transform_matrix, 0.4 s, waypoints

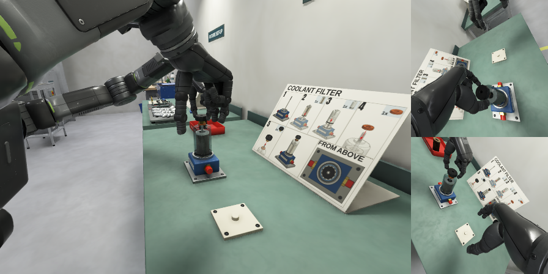R 540 -153 1089, 0 0 -100, 86 50 0, 83, tips 15 -3 125, 24 96 126, 6 96 125, -10 40 66, -21 39 60. L 608 90 1045, 0 0 -100, -41 91 0, 27, tips 18 -17 125, 14 -75 125, 7 -45 63, -10 -43 56, -22 -41 51. Camera 440 -516 1183, 27 91 -32, 96 -29 -3
right matrix: -0.504 0.864 0.001 0.540 0.864 0.504 0.004 -0.153 0.003 0.003 -1.000 1.089; gripper: 0.083; thumb: 0.015 -0.003 0.125; index: 0.024 0.096 0.126; middle: 0.006 0.096 0.125; ring: -0.010 0.040 0.066; little: -0.021 0.039 0.060
left matrix: -0.911 -0.412 0.003 0.608 -0.412 0.911 0.004 0.090 -0.004 0.002 -1.000 1.045; gripper: 0.027; thumb: 0.018 -0.017 0.125; index: 0.014 -0.075 0.125; middle: 0.007 -0.045 0.063; ring: -0.010 -0.043 0.056; little: -0.022 -0.041 0.051

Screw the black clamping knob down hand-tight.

right matrix: -0.503 0.864 0.002 0.540 0.864 0.503 0.005 -0.153 0.004 0.004 -1.000 1.089; gripper: 0.084; thumb: 0.016 -0.002 0.125; ring: -0.010 0.040 0.065; little: -0.021 0.039 0.059
left gripper: 0.031; thumb: 0.017 -0.016 0.125; index: 0.015 -0.078 0.125; middle: 0.007 -0.043 0.072; ring: -0.010 -0.041 0.063; little: -0.021 -0.039 0.057
